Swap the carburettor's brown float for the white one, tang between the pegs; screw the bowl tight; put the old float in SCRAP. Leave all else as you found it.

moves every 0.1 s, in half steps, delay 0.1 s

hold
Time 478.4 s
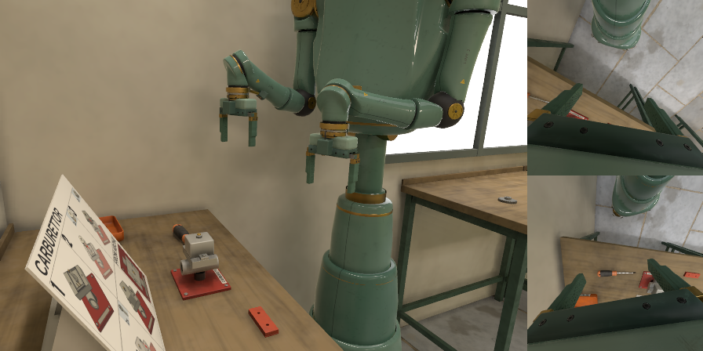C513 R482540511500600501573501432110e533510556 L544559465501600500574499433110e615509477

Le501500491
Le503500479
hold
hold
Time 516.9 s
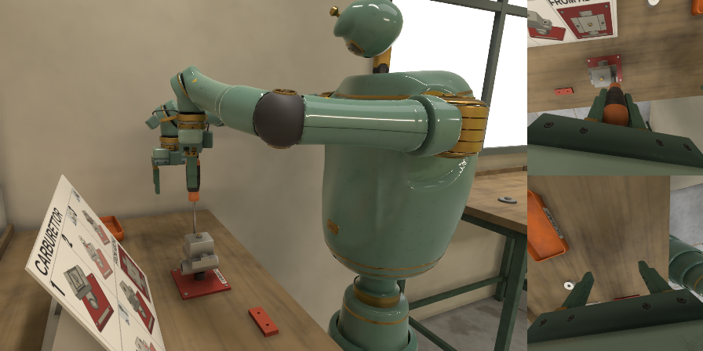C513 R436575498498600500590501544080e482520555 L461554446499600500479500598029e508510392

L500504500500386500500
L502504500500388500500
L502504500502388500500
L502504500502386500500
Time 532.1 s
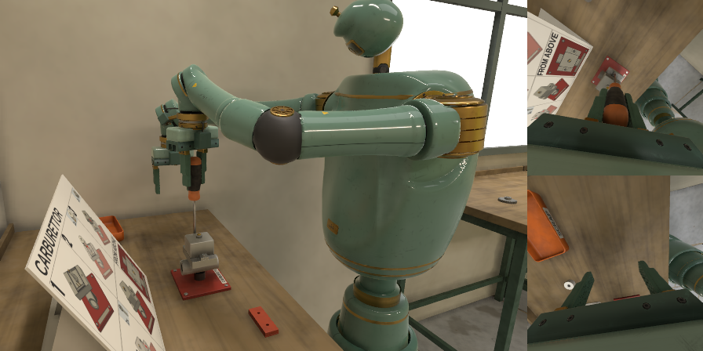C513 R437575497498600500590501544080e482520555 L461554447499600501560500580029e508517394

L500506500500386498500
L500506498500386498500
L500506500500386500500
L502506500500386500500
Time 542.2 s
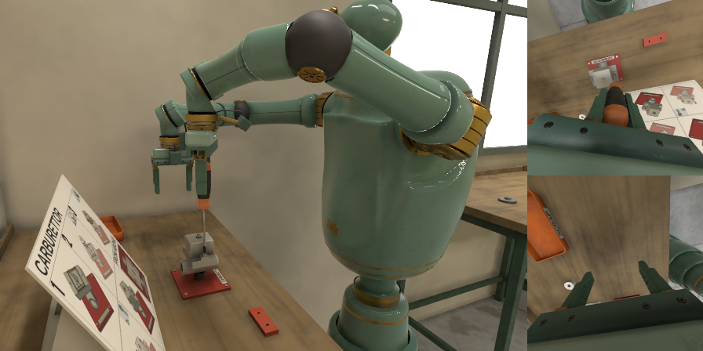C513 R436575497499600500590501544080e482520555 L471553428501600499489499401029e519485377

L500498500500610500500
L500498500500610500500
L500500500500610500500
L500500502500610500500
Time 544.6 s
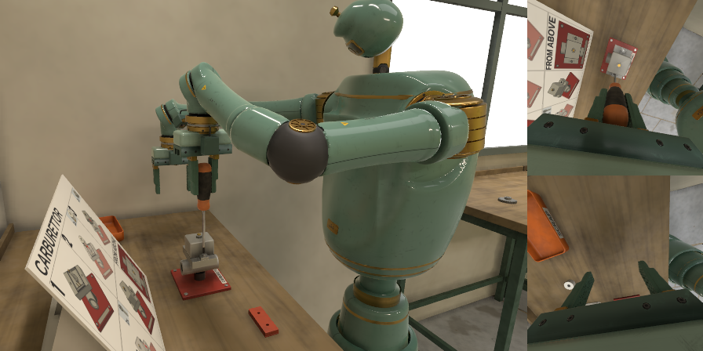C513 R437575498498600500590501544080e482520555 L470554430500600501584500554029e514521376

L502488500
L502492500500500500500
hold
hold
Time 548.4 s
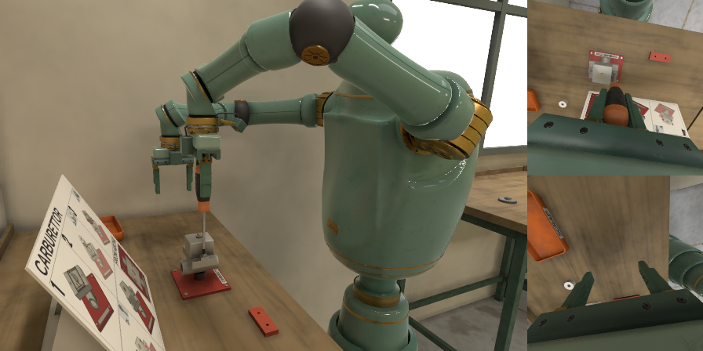C513 R436575498499600500590501544080e482520555 L471555429501600499545499411029e520479380

L502488498500544500500
L500494500500590500500
L498498500500608500500
L498500500500610500500
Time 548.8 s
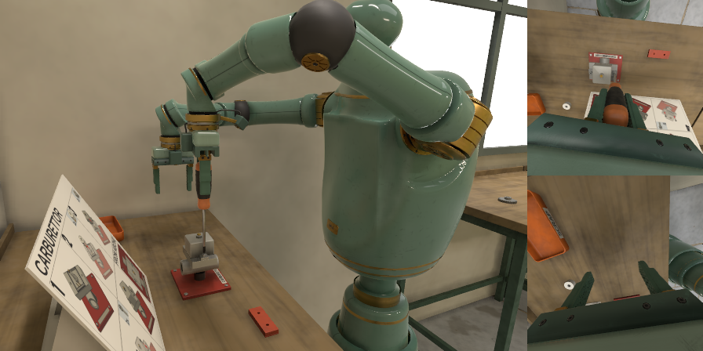C513 R437575498498600500590501544080e482520555 L471553428501600500520499402029e520482378

L500500502498610500500
L502498502498610500500
L500498502500610500500
L500500500500610500500
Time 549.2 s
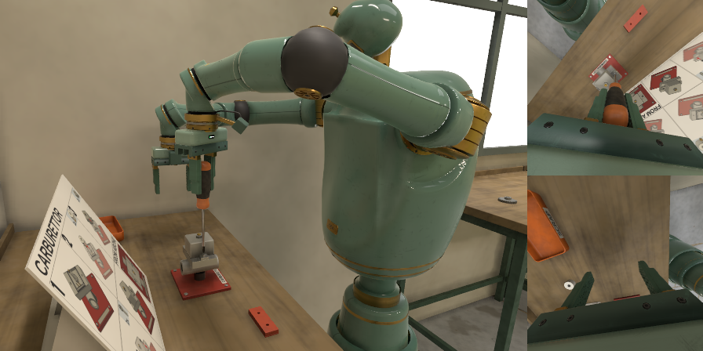C513 R436575498499600500590501544080e482520555 L470553428500600499440499420029e518491374

L502500500500610500500
L502500502500610500500
L502500502498610500500
L502500502498610500500
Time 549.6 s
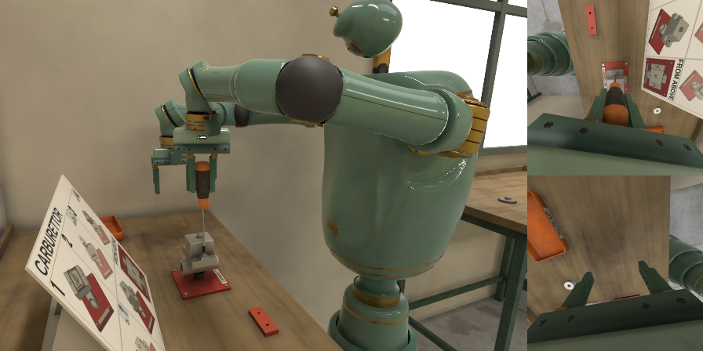C513 R436575497499600500590501544080e482520555 L470553428499600499400499493029e516500373

L502500502500612500500
L502498500500612500500
L502498500500610500500
L502500502500610500500e498528502
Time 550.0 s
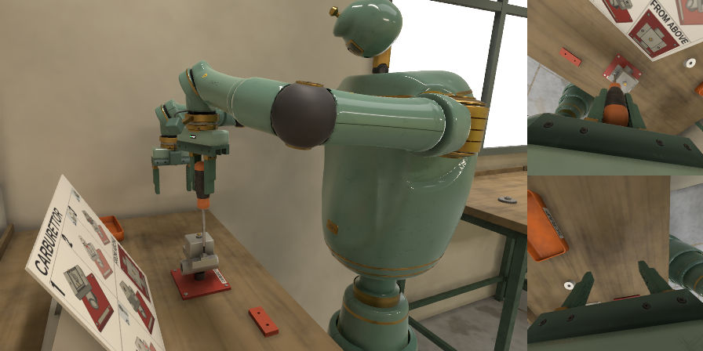C513 R436575497499600500590501544080e482520555 L469553428499600500430499571029e515509373

L502500502500610500500
L502500500500610500500
L502498500500610500500
L502498500500610500500
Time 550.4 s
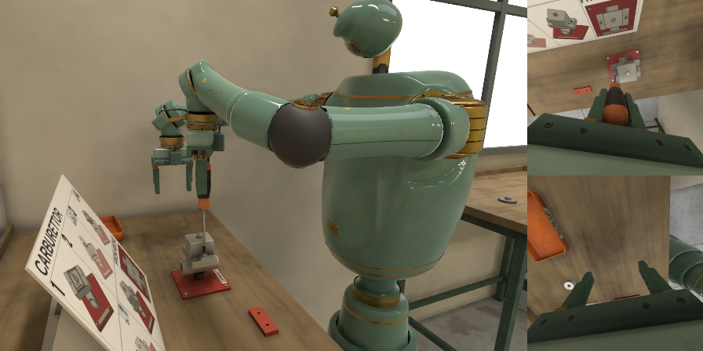C513 R436575497499600500590501544080e482520555 L469553429499600501507499600029e514516374

L502500500500612500500e498522508
L502502500500604500500e500506502
L502508500500562500500
L502514500
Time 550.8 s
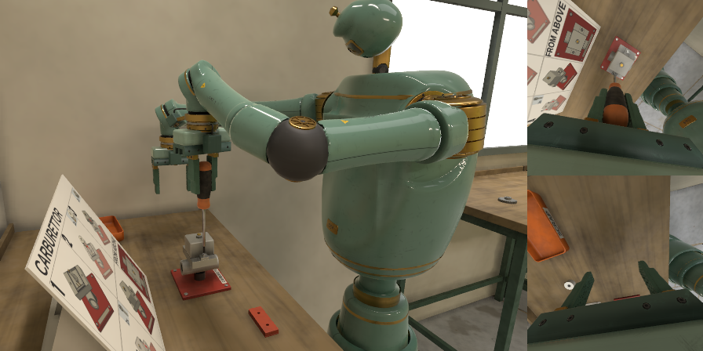C513 R436575498499600500590501544080e482520555 L470553430500600501579499561029e514520376

L502510500500502500500
hold
hold
L500504500500452498500
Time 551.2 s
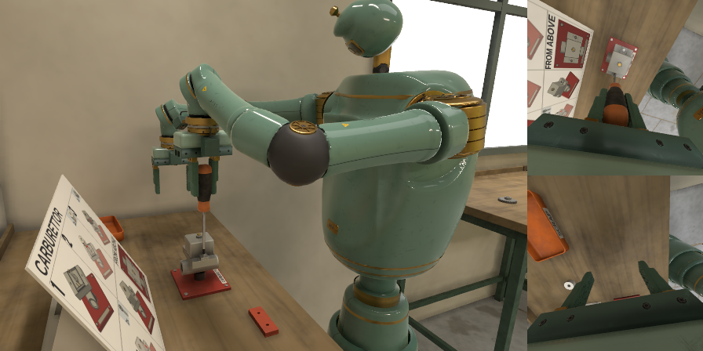C513 R436575498498600500590501544080e482520555 L470555430499600501584500554029e514522375

L500504500500404500500
L500506500500388500500
L500506500500388498500
L500506500500388498500
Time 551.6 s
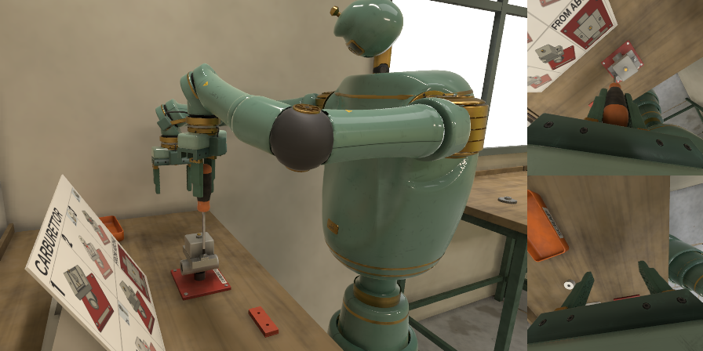C513 R437575497498600500590501544080e482520555 L469555429498600501532500595029e515516374

L502506500500388498500
L502506500500386498500
L502506500500386498500
L502506500500388498500
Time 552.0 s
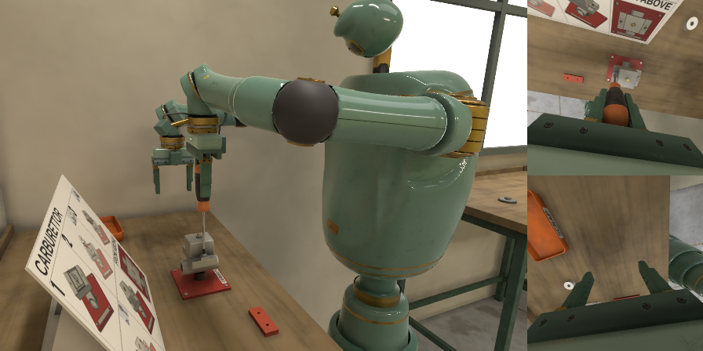C513 R437575497498600500590501544080e482520555 L469555429498600500449499586029e515507373

L500506500502388498500
L500504500502386498500
L502504500500386498500
L502504500500388500500
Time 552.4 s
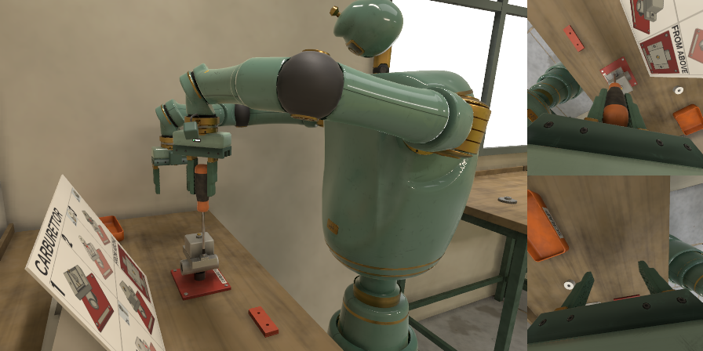C513 R437575497498600500590501544080e482520555 L469555428499600499400499507029e517496374

L502504500500388500500
L502506500500386500500
L500506500502386500500
L500506500502388500500
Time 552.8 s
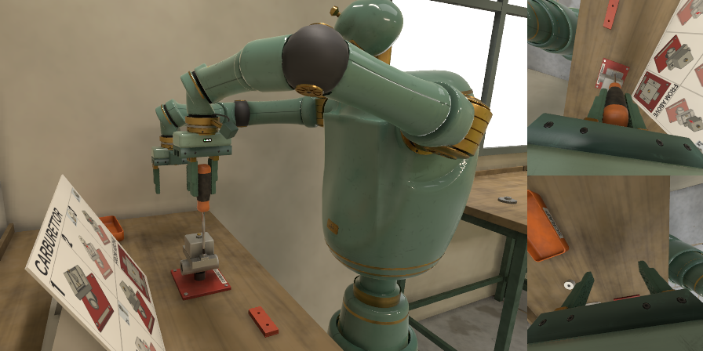C513 R437575498498600500590501544080e482520555 L470555428499600498422499438029e518489375

L502506500500386500500
L502506500500386500500
L500504498500388500500
L500504498500388500500e502488508
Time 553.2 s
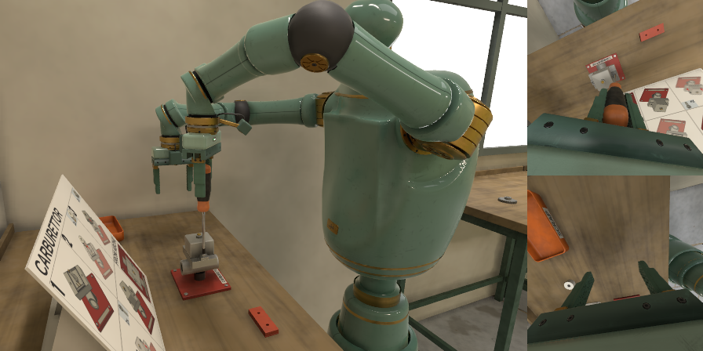C513 R437575498498600500590501544080e482520555 L471555428500600499496499400029e520481379

L502504500500394500500e500502498
L502496498500434500500
L502488498500484500500e502504492
L500486500500542500500
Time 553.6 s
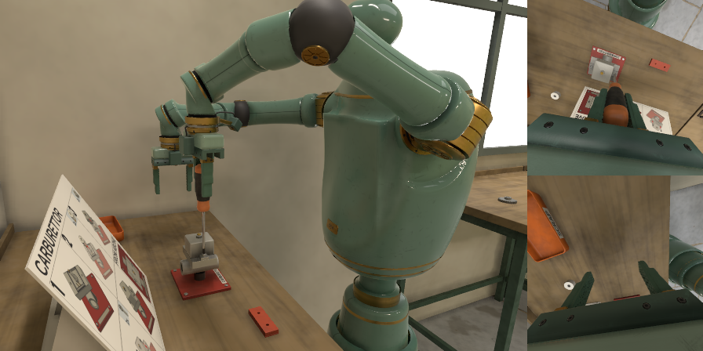C513 R436575497499600500590501544080e482520555 L471554429501600500553499415029e520479380

L500494500500588500500
L500500500500606500500
L500500500500610500500
L500498500500612500500
